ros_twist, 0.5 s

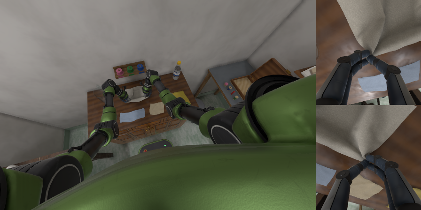R 589 -64 198, 5 0 -100, 58 -81 3, 0, tips 0 -6 146, 12 3 147, -12 4 147. L 585 140 198, 5 0 -100, -49 -87 -3, 0, tips 0 5 145, 12 -5 147, -12 -4 147. Base. Camera 93 -16 1052, 40 -11 -91, -27 -96 0

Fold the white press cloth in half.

right_twist: {linear: {x: -0.047, y: 0.001, z: 0.123}, angular: {x: 0.01, y: -0.40, z: 0.00}}
right_gripper: {position: 0.000}
right_thumb: {thumb_x: 0.000, thumb_y: 0.000, thumb_z: 0.000}
right_index: {index_x: 0.000, index_y: 0.000, index_z: 0.000}
right_middle: {middle_x: 0.000, middle_y: 0.000, middle_z: 0.000}
left_twist: {linear: {x: -0.049, y: -0.001, z: 0.124}, angular: {x: 0.01, y: -0.40, z: 0.00}}
left_gripper: {position: 0.000}
left_thumb: {thumb_x: 0.000, thumb_y: 0.000, thumb_z: 0.000}
left_index: {index_x: 0.000, index_y: 0.000, index_z: 0.000}
left_middle: {middle_x: 0.000, middle_y: 0.000, middle_z: 0.000}
cmd_vel: {linear: {x: 0.000, y: 0.000}, angular: {z: 0.000}}
